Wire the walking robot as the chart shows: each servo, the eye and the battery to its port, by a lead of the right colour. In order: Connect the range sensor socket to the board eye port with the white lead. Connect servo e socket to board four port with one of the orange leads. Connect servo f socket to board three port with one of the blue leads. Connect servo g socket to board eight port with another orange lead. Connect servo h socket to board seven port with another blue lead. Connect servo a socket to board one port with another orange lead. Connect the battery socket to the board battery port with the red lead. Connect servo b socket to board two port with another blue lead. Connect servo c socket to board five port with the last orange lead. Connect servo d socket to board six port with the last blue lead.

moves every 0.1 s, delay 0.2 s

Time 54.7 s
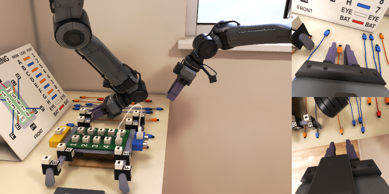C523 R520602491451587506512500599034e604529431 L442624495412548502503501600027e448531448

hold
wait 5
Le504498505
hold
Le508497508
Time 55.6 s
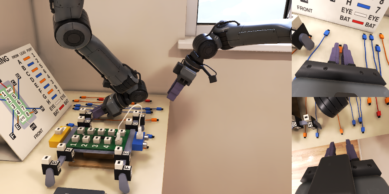C523 R520602491451587506512500599034e604529431 L442624495412548502503500600013e448531448

Le511496510
Le511496509
Le513496509
L500498500499499499500e509496508
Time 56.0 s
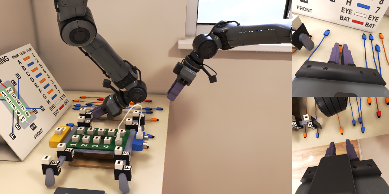C523 R520602491451587506512500599034e604529431 L442624495412548503503500600013e451530451

L501496500499499498500
L500493500500500496500
L500489499499500494500
L500486500499500492500
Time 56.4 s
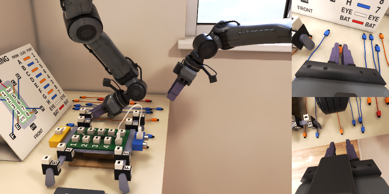C523 R520602491451587506512500599034e604529431 L443623495413549502503501600013e453528454

L501487501500500490500
L501490501499501489500
L502492501499501489500
L503493501499500489500
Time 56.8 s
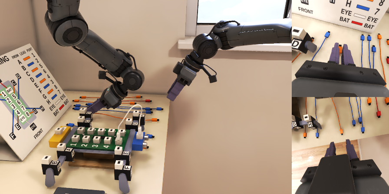C523 R520602491451587506512500599034e604529431 L443618495420560502503501600013e442530448

L503494500499500489500
L503495500499501488500
L502496500499501488500
L501496500499500489500
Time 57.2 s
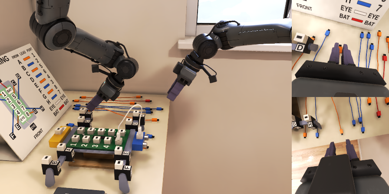C523 R520602491451587506512500599034e604529431 L444615495432573501504502600013e436531442

L502496501499500489500
L503496501499500488500
L503496501499501488500
L503496501499501489500
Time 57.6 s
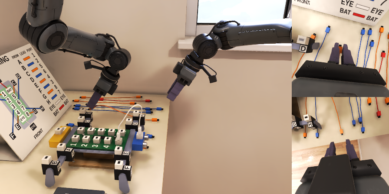C523 R520602491451587506512500599034e604529431 L445613495446584501506502600013e432532437

L503496500499500489500
L503496500499500488500
L503497500499500488500
L503496501499500489500
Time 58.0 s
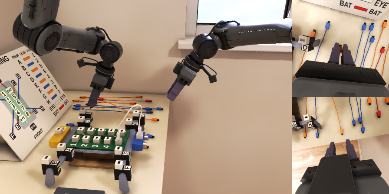C523 R520602491451587506512500599034e604529431 L447611496461592500507503600013e429532433

L504496501499501489500e493497499
L505497501499501488500
L504497501499500488500
L504497500499500488500
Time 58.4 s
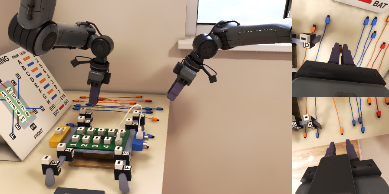C523 R520602491451587506512500599034e604529431 L448609496478598499508503600013e427532431

L505497500499501488500e488495500
L505497501499501488500e483491502
L504496502499500489500e483490503
L504496501499500488500e485491502
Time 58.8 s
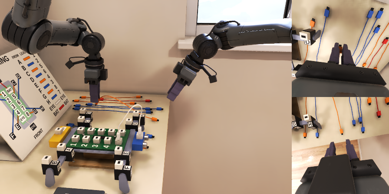C523 R520602491451587506512500599034e604529431 L451608496496600498510503600013e423530431

L505495500499500488500e485491501
L505494500499500488500e486491502
L506494501499501488500e486490502
L506493500499501488500e487490503
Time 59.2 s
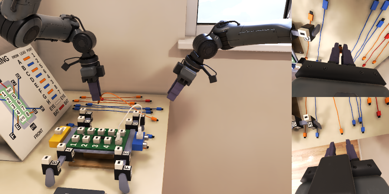C523 R520602491451587506512500599034e604529431 L453606496514599496510502599013e416526432

L505491501499500489500e488490503
L508488501499500490500e488489504
L513482501500501491500e487488505
L518476500500501492500e486486505
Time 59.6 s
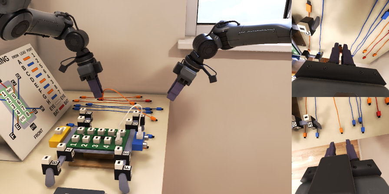C523 R520602491451587506512500599034e604529431 L455603496531595495511502599013e411522433

L523470499499500492500e486485507
L525468500499500493500e487484509
L523470500499500494500e488484511
L520471501499500496500e489483512
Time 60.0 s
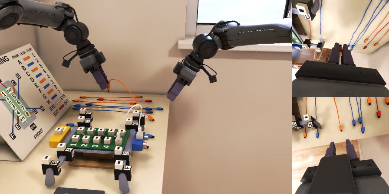C523 R520602491451587506512500599034e604529431 L463592497542590494512501599013e405516436

L519471500e491482513
L519471500e492481514
L519471500e493481515
L518471500e494481515
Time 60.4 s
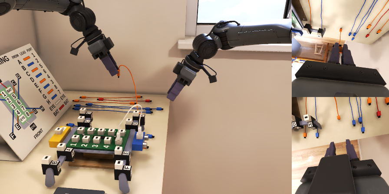C523 R520602491451587506512500599034e604529431 L472579497547588494512501599013e400508441

L517471500e495480515
L515473500500501499500e496481514
L512475499e497484512
L510479499e498487510
